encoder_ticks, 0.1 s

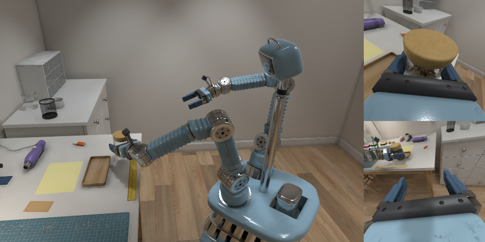R joints 20 -5 57 115 45 19 119, 427 84 180, 52 78 -34, 83 -55 1, 94. L joints 67 -2 18 106 78 55 65, 499 496 82, 94 -23 -25, -24 -97 0, 78. Torso joints 252. Camera -384 1166 738, 55 -71 -44, -78 -62 2
2280,1988,2700,3357,2559,2262,3397,94,2812,2027,2256,3249,2935,2673,2788,78,252

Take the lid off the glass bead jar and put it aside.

2275,2079,2784,3323,2189,2204,3742,94,2798,2038,2264,3250,2922,2689,2781,68,252
